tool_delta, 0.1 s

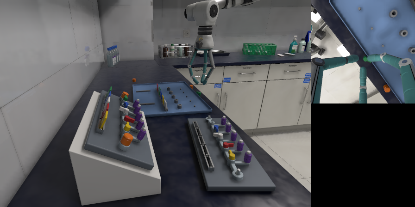R 204 243 847, 0 100 0, -54 0 84, 22, tips 0 -18 199, 15 9 199, -15 9 199. Base. Camera 326, -1 38 92, 100 2 0

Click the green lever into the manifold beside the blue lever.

R488515517500500488501t500500500i500500500m500500500 B500500500
